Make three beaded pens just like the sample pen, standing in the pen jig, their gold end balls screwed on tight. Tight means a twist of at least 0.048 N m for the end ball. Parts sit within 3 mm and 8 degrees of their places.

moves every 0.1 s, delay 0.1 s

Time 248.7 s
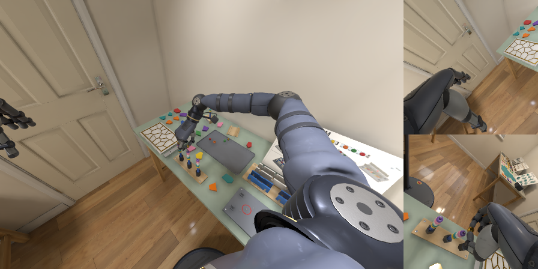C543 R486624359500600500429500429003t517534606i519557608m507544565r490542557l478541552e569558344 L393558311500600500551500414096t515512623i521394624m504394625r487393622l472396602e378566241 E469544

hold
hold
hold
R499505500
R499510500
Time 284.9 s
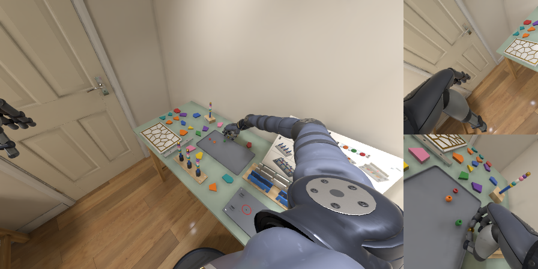C543 R548656410499600500422500562003t518534606i519558608m507545564r490543557l478541552e593574332 L393558311500600500551500414096t515512623i521394624m504394625r487393622l472396602e378566241 E469544

R482467476500481500500e514480496
R479472471500481500500
R476476468500481500500
R475478468499481500500
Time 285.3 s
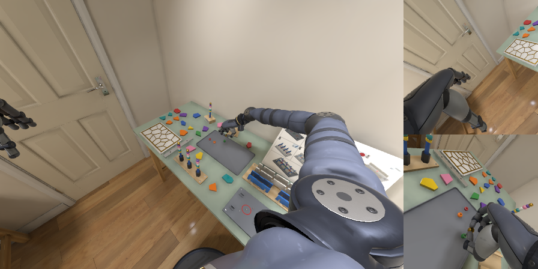C543 R540646400500600501409499541003t518534606i519558608m507545564r490543557l478541552e599567329 L393558311500600500551500414096t515512623i521394624m504394625r487393622l472396602e378567241 E469544

R475480467499480500500
R474481467499480500500
R474482466499481500500
R474483465499481500500
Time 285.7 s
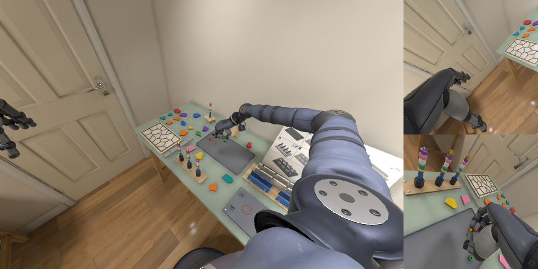C543 R527637384500600500401500510003t518534606i519558608m507545564r490543557l478541552e601564328 L393558311500600500551500414096t515512623i521394624m504394625r487393622l472396602e378567241 E469544

R474484465500481500500
R473485466500481501500e496495504
R473486466499481501500
R473486465499481500500
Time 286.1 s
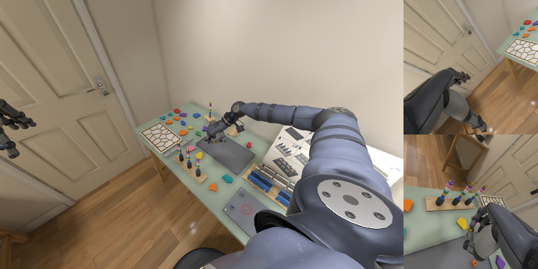C543 R517631371500600500401500485003t518534606i519558608m507545564r490543557l478541552e600562329 L393558311500600500551500414096t515512623i521394624m504394625r487393622l472396602e378566241 E469544

R474487465499481500500
R473486465500481500500
R473487465500481500500
R474490466499482500500e483499511
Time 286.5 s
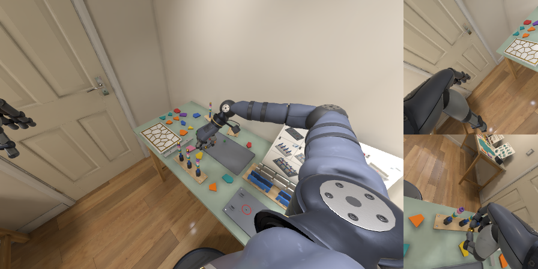C543 R504625354500600501411500455003t518534606i519558608m507545564r490543557l478541552e595563333 L393558311500600500551500414096t515512623i521394624m504394625r487393622l472396602e378566241 E469544

R478495471499485500500e484499510
R484499478500488500500e486500508
R492500488500493500500
R497500496
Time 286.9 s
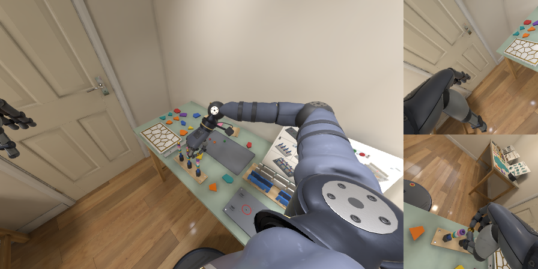C543 R499624346500600500418500442003t518534606i519558608m507545564r490543557l478541552e589563336 L394558311500600500551500414096t515512623i521394624m504394625r487393622l472396602e378567241 E469544

hold
hold
R501505500
R501510500
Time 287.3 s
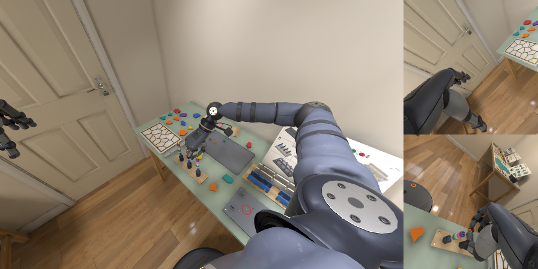C543 R499626346500600500418500442003t518534606i519558608m507545564r490543557l478541552e589563336 L393558311500600500551500414096t515512623i521394624m504394625r487393622l472396602e378567241 E469544

R501512501
R500511501
R500510500
R500508500
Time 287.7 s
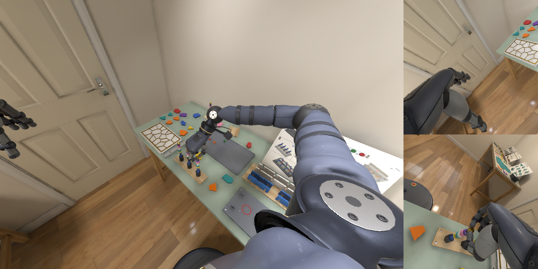C543 R499630346500600500418500443003t518534606i519558608m507545564r490543557l478541552e588565336 L393558311500600500551500414096t515512623i521394624m504394625r487393622l472396602e378567241 E469544

hold
R500501500500503500500
R501501500500519500500
R502502501500537500500
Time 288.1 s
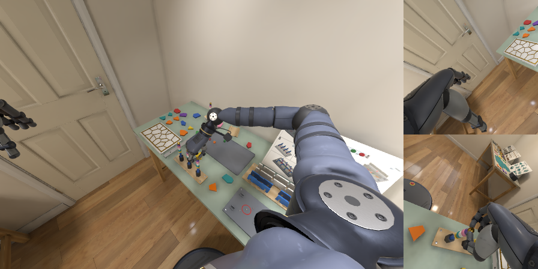C543 R499631347500600500412500452003t518534606i519558608m507545564r490543557l478541552e591565335 L393558311500600500551500414096t515512623i521394624m504394625r487393622l472396602e378567241 E469544

R502501500500542500500
R502501499500538500500
R501501500500535500500
R500501500500534500500
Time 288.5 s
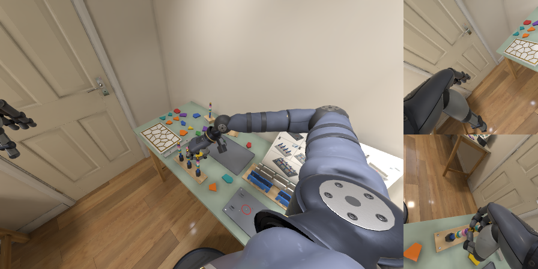C543 R499631347501600500400501508003t518534606i519558608m507545564r490543557l478541552e598563330 L393558311500600500551500414096t515512623i521394624m504394625r487393622l472396602e378567241 E469544

R501501500500534500500
R501501499500535500500
R501501499500538500500
R501501500501541500500
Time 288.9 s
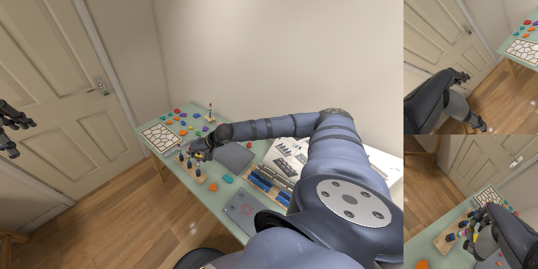C543 R500631347500600499417500556003t518534606i519558608m507545564r490543557l478541552e599565330 L393558311500600500551500414096t515512623i521394624m504394625r487393622l472396602e378567241 E469544

R501501500501544500500e479514512
R501501500500549500500
R501501500500552500500
R500501499500553499500e450520520
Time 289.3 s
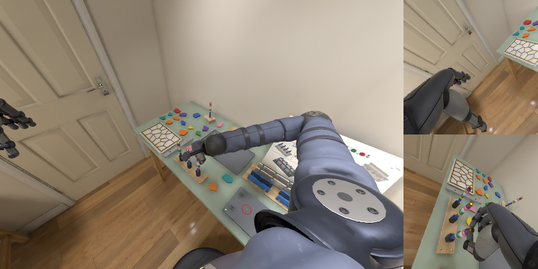C543 R500630347498600500473500596003t518534606i519558608m507545564r490543557l478541552e587572335 L393558311500600500551500414096t515512623i521394624m504394625r487393622l472396602e378566241 E469544

R500501498500553498500
R500501498500552498500e447517513
R500502497499552499500e449495515
R500501497499553499500e449471517
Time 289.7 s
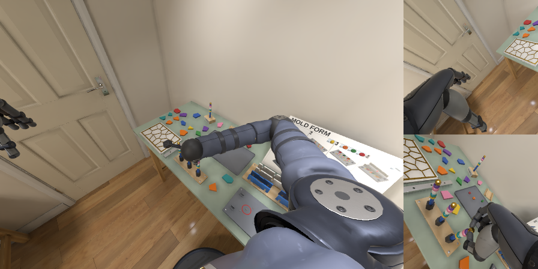C543 R500631346498600500548501588003t518534606i519558607m507545564r490543557l478541552e566576342 L393558311500600500551500414096t515512623i521394624m504394625r487393622l472396602e378567241 E469544

R500500499499545498500e459468513
R500500500499525498500
R501500499
hold
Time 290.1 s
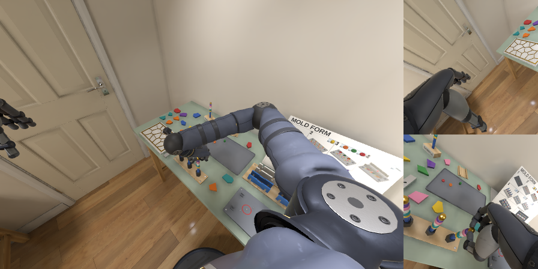C543 R500630346500600500579500561003t518534606i519558608m507545564r490543557l478541552e556568345 L393558311500600500551500414096t515512623i521394624m504394625r487393622l472396602e378566241 E469544

Rt500502499
Rt500501500i500497499m500500501r499499501l501500501
Rm500500502r500499501
Rt500501500i500499500m500500501l500500501e498494501
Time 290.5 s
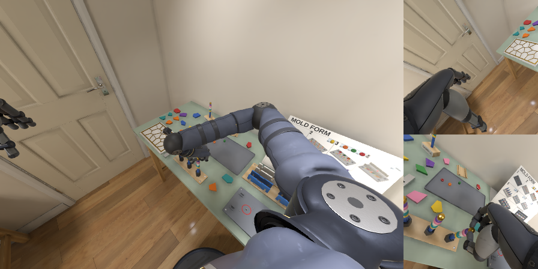C543 R500631345500600500579500561003t518533606i518558608m507545565r490542558l479541553e556568345 L394558311500600500551500414096t515512623i521394624m504394625r487393622l472396602e378566241 E469544

R500499500t500500499i500501500m500500499r500501499l499500499
Rt500498500i500502500r500501499
R500500500500499500500t500497500i500503500l500500499
R500501501501483500500t500495502i500504500e507490501
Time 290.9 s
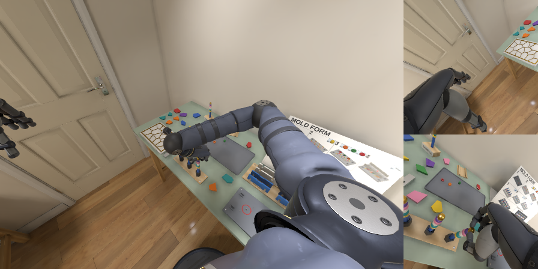C543 R500630345500600500579500561006t518532606i518560608m507545564r490543557l478541552e555567346 L393558311500600500551500414096t515512623i521394624m504394625r487393622l472396602e378566241 E469544

R500500501501462500500t500496500i500506500m500499504r500498502l501499502
R501499501500450500500i499504500m500500506r500498504l501498503
R502500501500448500500m500500506r500498504l501499505e540484494
R501500501500448500500m500500506r500499506l500499504
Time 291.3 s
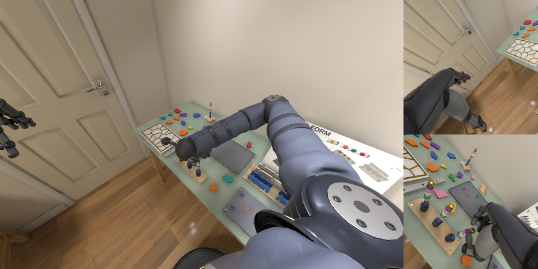C543 R500631346500600500526500597013t518528606i518566608m507544570r490540561l479539555e567560345 L393558311500600500551500414096t515512623i521394624m504394625r487393622l472396602e378566241 E469544

R500499501500447500500l500500504
R499499501500447501500l500500502e553487481
R500500501500447501500r500500502l500500502
R500499501500450501500
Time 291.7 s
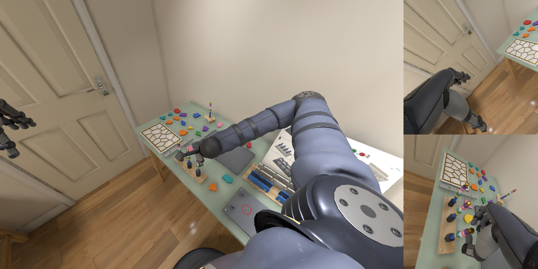C543 R500631346501600500442500581013t518528606i517566608m507544574r490540566l478539559e588555337 L393558311500600500551500414096t515512623i521394624m504394625r487393622l472396602e378566241 E469544

R500500500499454501500
R499500501499459501500l501500500e515487490 Le500499500
R499499502500467501500m500500501
R499499502500472501500
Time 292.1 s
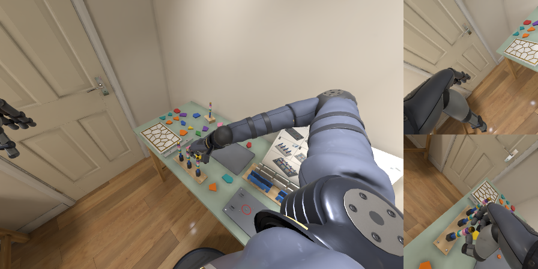C543 R500631346500600500409500542012t518528606i517566608m507544574r490540566l479539559e595550333 L393558311500600500551500414096t515512623i521394624m504394625r487393622l472396602e378566241 E469544

R499500501499474501500
R499499501500474500500
R499499501500475500500e496501503
R499500501500475500500e499514502
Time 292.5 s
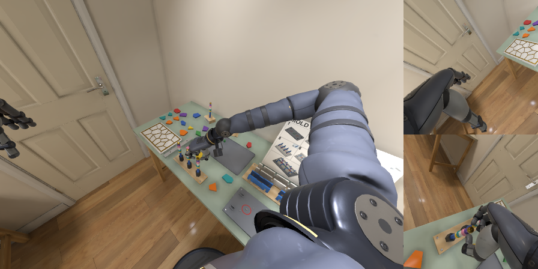C543 R499631347500600500400500506012t518528606i517566608m507544574r490540566l479539559e593547334 L393558311500600500551500414096t515512623i521394624m504394625r487393622l472396602e378566241 E469544

R500501499500475500500e499521502
R500500499500471500500e496521504
R500500499500462500500
R499500499499453500500
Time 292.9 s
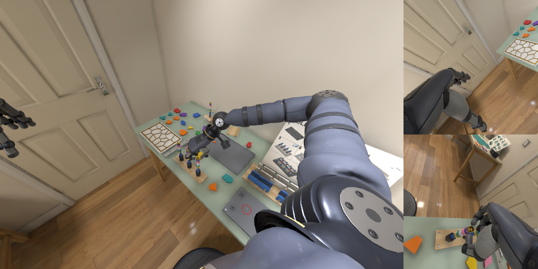C543 R499630347501600500408501462012t518528606i517566608m507544574r490540566l479539559e590555336 L393557311500600500551500414096t515512623i521394624m504394625r487393622l472396602e378566241 E469544

R498499499499449500500
R498499499500448501500e460505517
R499500499500447500500
R500500499500447499500
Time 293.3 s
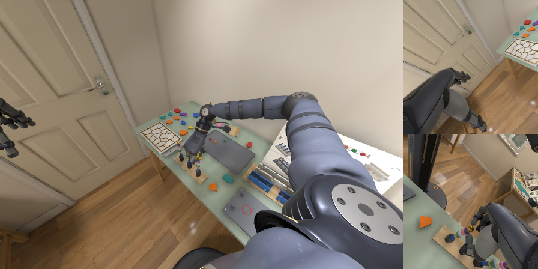C543 R499630346499600499460499408012t518528606i517566608m507544574r490540566l479539559e574558343 L393557311500600500551500414096t515512623i521394624m504394625r487393622l472396602e378566241 E469544

R500501498500447499500e455500510
R500501499501447500500
R501500499501447499500e459490505 Le500499500
R502500499501447499500
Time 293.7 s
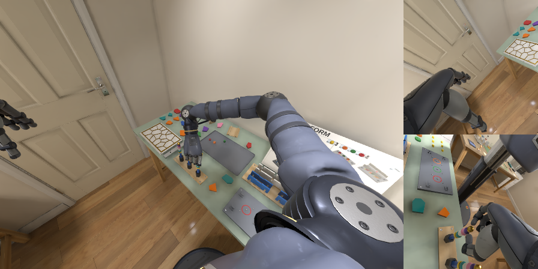C543 R499631345500600499545499411012t518528606i517566608m507544574r490540566l479539559e556558346 L393558311500600500551500414096t515512623i521394624m504394625r487393622l472396602e378566240 E469544

R501499501502447499500e469489502
R501500501502452499500
R501500501501470499500
hold
